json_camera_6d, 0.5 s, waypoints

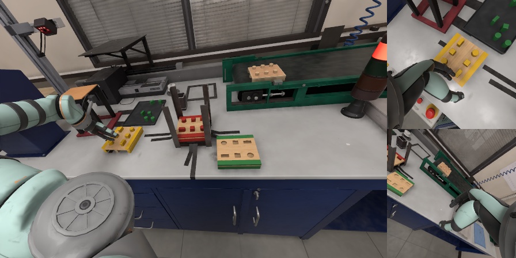R 323 -75 126, 16 74 65, 25 -67 70, 26, tips 13 13 104, 13 66 105, 5 36 62. L -335 29 635, 78 45 44, 59 -30 -75, 41, tips 13 -12 104, 20 -67 105, 6 -66 105. Base. Head 46 33. Camera 498, -15 -74 -65
{"right": {"position": [0.323, -0.075, 0.126], "rotation": [-0.956, -0.054, 0.289, 0.250, -0.668, 0.701], "gripper": 0.026, "thumb": [0.013, 0.013, 0.104], "index": [0.013, 0.066, 0.105], "middle": [0.005, 0.036, 0.062]}, "left": {"position": [-0.335, 0.029, 0.635], "rotation": [0.210, -0.841, 0.499, 0.594, -0.296, -0.748], "gripper": 0.041, "thumb": [0.013, -0.012, 0.104], "index": [0.020, -0.067, 0.105], "middle": [0.006, -0.066, 0.105]}, "base": [0.000, 0.000, 0.000], "head": [0.796, 0.569]}

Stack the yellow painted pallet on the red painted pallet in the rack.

{"right": {"position": [0.324, -0.076, 0.126], "rotation": [-0.956, -0.053, 0.290, 0.250, -0.668, 0.701], "gripper": 0.026, "thumb": [0.013, 0.012, 0.104], "index": [0.013, 0.067, 0.105], "middle": [0.005, 0.037, 0.062]}, "left": {"position": [-0.379, 0.035, 0.641], "rotation": [-0.394, -0.635, 0.665, 0.499, -0.755, -0.425], "gripper": 0.041, "thumb": [0.013, -0.012, 0.104], "index": [0.020, -0.067, 0.105], "middle": [0.006, -0.066, 0.105]}, "base": [0.000, 0.000, 0.000], "head": [0.793, 0.569]}
